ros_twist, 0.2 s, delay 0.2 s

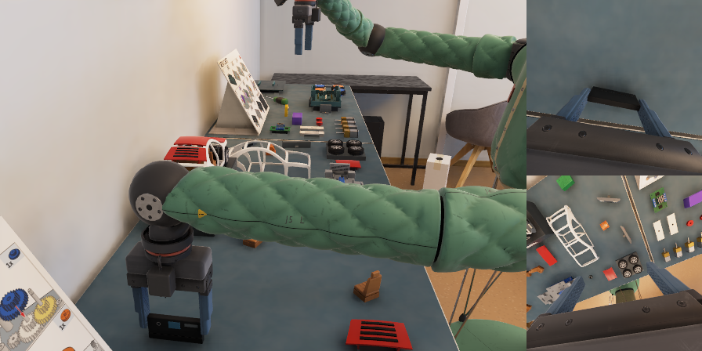R 739 -35 1188, 0 0 -100, 0 -100 0, 110. L 709 847 884, 0 0 -100, -98 -17 0, 83. Camera 418 1312 1336, 29 -88 -38, -95 -32 1

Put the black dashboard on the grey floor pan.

right_twist: {linear: {x: 0.000, y: 0.000, z: 0.000}, angular: {x: 0.00, y: 0.00, z: 0.00}}
right_gripper: {position: 0.110}
left_twist: {linear: {x: -0.003, y: 0.002, z: 0.053}, angular: {x: 0.00, y: 0.00, z: 0.00}}
left_gripper: {position: 0.073}
